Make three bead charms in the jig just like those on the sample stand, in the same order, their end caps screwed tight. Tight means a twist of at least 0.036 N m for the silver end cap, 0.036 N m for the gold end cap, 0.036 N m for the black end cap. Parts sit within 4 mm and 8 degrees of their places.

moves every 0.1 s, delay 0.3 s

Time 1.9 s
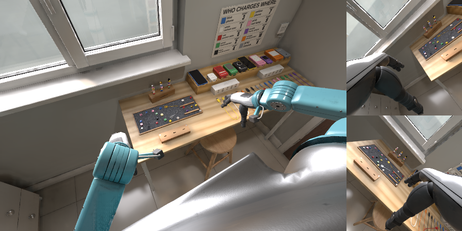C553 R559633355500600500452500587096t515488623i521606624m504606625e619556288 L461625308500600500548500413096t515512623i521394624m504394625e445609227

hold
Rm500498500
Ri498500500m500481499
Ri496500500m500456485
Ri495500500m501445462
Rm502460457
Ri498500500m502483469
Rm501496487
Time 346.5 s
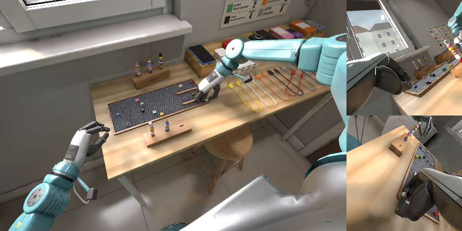C553 R532631369507600502405507470007t517531607i518561608m506544574e588551326 L442617320530559575501579438002t515462624i521445625m504444625e413603200

Rt500503499m500500497
Rm500500497
Rm500500497
Rm500500497
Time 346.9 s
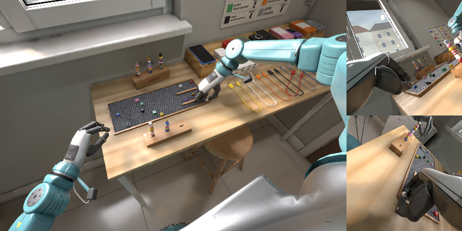C553 R532631369507600502405507470005t518532606i518560607m507544572e588551326 L442617320530559575501579438002t515462624i521445625m504444625e413603200

Rm500500497
Rm500500497
hold
Rm500501498
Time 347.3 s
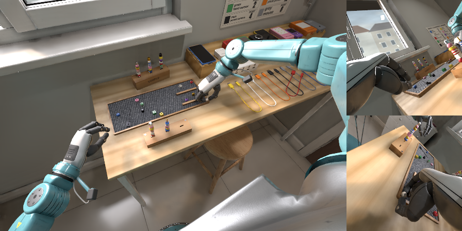C553 R532631369507600502405507470004t518532607i518559607m506544568e588551326 L442617320530559575501579438002t515462624i521445625m504444625e413603200

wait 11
Rt500502498
hold
R499500500
R499499499i500498500e500496502
R498498499
R498498500
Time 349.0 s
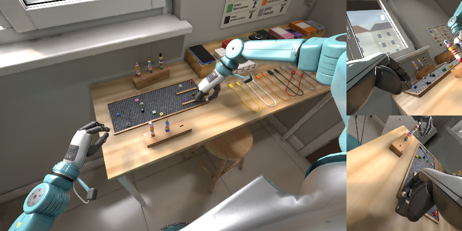C553 R532631369507600502405507470005t518532607i518559607m506545564e588551326 L442617320530559575501579438002t515462624i521445625m504444625e413603200

R498499500t500503499i500497499
hold
Ri500497499
hold
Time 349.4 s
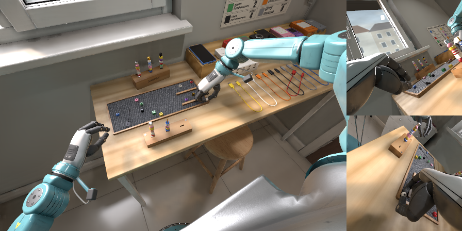C553 R535628367507600502404507472003t518534605i518558607m506545564e591548325 L446615320532559575500579438002t515462624i521445625m504444625e414602200

Rt500502499
Rt500503499
Ri500497499
hold
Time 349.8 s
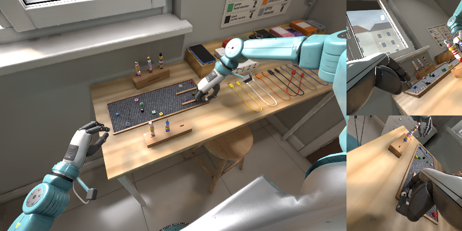C553 R535628367507600502404507472002t518534606i519557607m506545564e591548325 L446615320531559575500579438002t515462624i521445625m504444625e414602200

hold
R500497500
R499494500
R499492501
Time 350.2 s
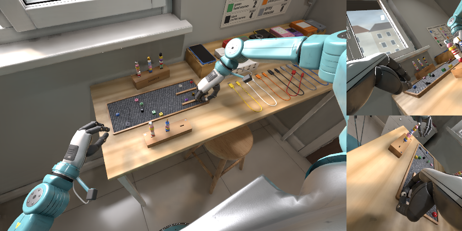C553 R535628367507600502404507472001t518535606i518557607m506545564e591548325 L446615320531559575500579438002t515462624i521445625m504444625e414602200

R499492500
R500491500
R500491500
hold
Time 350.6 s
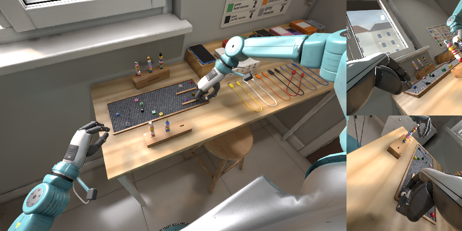C553 R535626367507600502404507472001t517535606i518557607m506545564e591547325 L446615320532559575500579438002t515462624i521445625m504444625e414602200

hold
hold
R498495497500501500500
R494490494500503500500
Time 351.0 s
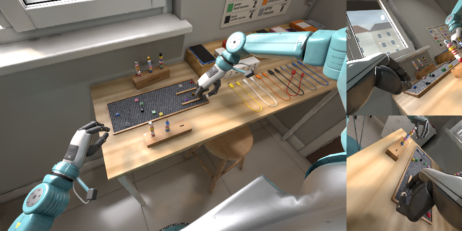C553 R535623367507600502404507472001t517535606i518557607m506545564e592546324 L446615320532559575500579438002t515462624i521445625m504444625e414602200

R491484491500505500500
R488480487499506500500
R486478484499507500500
R484477481500509501500
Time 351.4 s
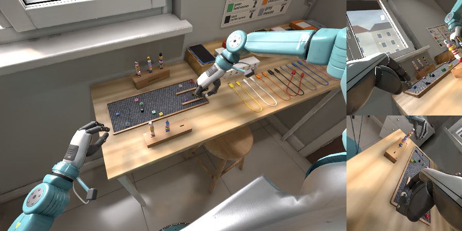C553 R533620366507600502404507475001t517535606i518557607m506545564e594545324 L446615320532559575500579438002t515462624i521445625m504444625e414602200

R481478479500510501500
R479481478500511500500
R478485477499512500500e504490498
R478488476499512500500
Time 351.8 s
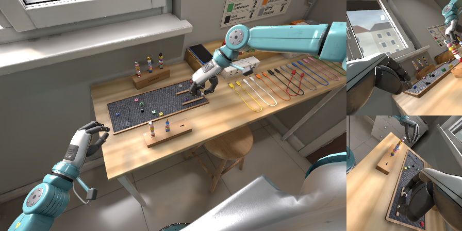C553 R527611359507600501401507486001t517535606i518557607m506545564e598541321 L446615320532559575500579438002t515462624i521445625m504444625e414602200

R476490475499513501500
R474492475500514501500
R475493475500514501500
R476494475499513500500t501503499i501496498
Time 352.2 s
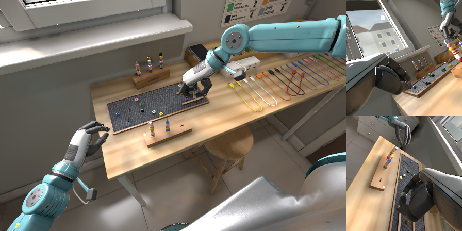C553 R518604349507600500400507502001t517535606i518557607m506545564e600537320 L446615320532559575500579438002t515462624i521445625m504444625e413601200

R476495475499513500500
R475495476500513500500
R477497477500511501500
R481500480499509501500
